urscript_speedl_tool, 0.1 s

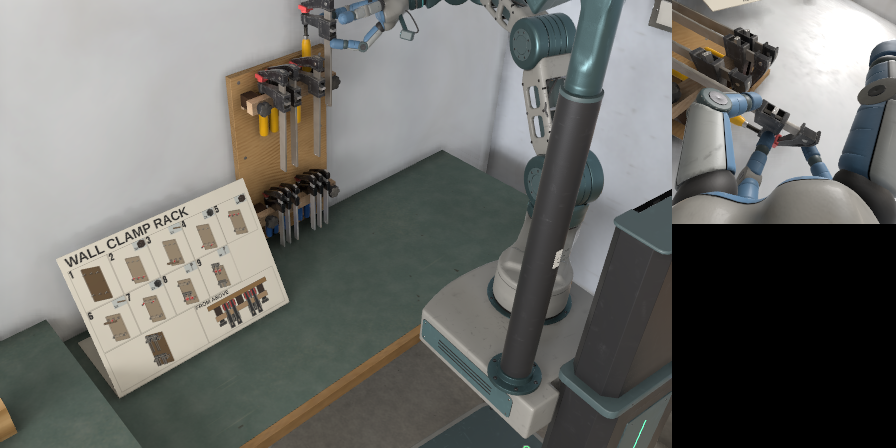R -9 542 1393, -96 21 -17, -25 -93 28, 83, tips 0 -51 157, 123 0 139, 0 50 157, -34 0 164. Base. Camera 1119, 0 61 79, 100 0 0

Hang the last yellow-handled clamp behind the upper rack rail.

speedl(in_tool([-0.005, -0.022, 0.004, 0.00, 0.00, 0.00]), a=5)
rq_move(147)
set_thumb([0.000, 0.000, 0.000])
set_index([0.000, 0.000, 0.000])
set_middle([0.000, 0.000, 0.000])
set_ring([0.000, 0.000, 0.000])
set_base([0.000, 0.000, 0.00])
